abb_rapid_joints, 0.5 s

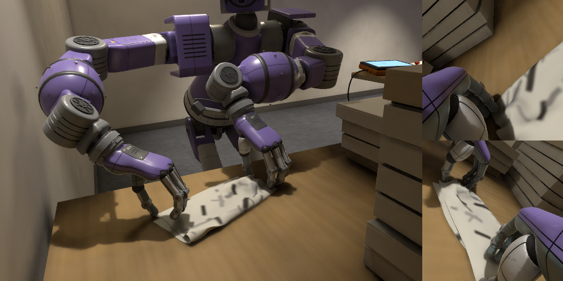R joints -49 111 69 68 149 -59 -85, 567 -381 20, 9 17 -98, 47 86 19, 31, tips 15 24 124, 21 70 125, 4 70 125, -13 70 121. L joints 115 -14 -89 73 41 -104 101, 532 -166 16, 1 6 -100, -94 -33 -3, 48, tips 14 -13 125, 21 -77 126, 4 -77 125, -12 -77 122. Torso joints 244. Camera 1078 -459 331, -89 30 -34, 34 94 -6
T_ROB_R: MoveAbsJ [-49.5,111.4,68.7,68.0,148.6,-59.5,-84.8], vmax, fine, tool0;
T_ROB_R: g_MoveTo 31.2;
T_ROB_R: Set_thumb [14.8,23.6,124.3];
T_ROB_R: Set_index [20.9,69.9,125.3];
T_ROB_R: Set_middle [3.6,69.8,125.3];
T_ROB_R: Set_ring [-12.8,70.0,121.2];
T_ROB_L: MoveAbsJ [115.2,-14.3,-88.6,73.5,40.7,-103.9,101.2], vmax, fine, tool0;
T_ROB_L: g_MoveTo 48.4;
T_ROB_L: Set_thumb [14.3,-13.3,124.6];
T_ROB_L: Set_index [20.8,-76.8,125.5];
T_ROB_L: Set_middle [4.5,-76.6,125.1];
T_ROB_L: Set_ring [-12.4,-76.7,121.7];
Set_torso [243.6];

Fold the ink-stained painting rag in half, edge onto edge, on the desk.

T_ROB_R: MoveAbsJ [-49.8,111.6,68.8,67.7,148.9,-59.5,-85.2], vmax, fine, tool0;
T_ROB_R: g_MoveTo 33.6;
T_ROB_R: Set_thumb [14.3,20.8,124.7];
T_ROB_R: Set_index [21.4,70.5,125.4];
T_ROB_R: Set_middle [3.6,69.7,125.3];
T_ROB_L: MoveAbsJ [115.1,-14.2,-88.9,72.8,40.5,-103.1,100.6], vmax, fine, tool0;
T_ROB_L: g_MoveTo 63.4;
T_ROB_L: Set_thumb [14.5,-5.9,124.3];
T_ROB_L: Set_index [20.7,-88.0,125.0];
T_ROB_L: Set_middle [3.5,-87.6,125.0];
T_ROB_L: Set_ring [-12.4,-87.9,121.7];
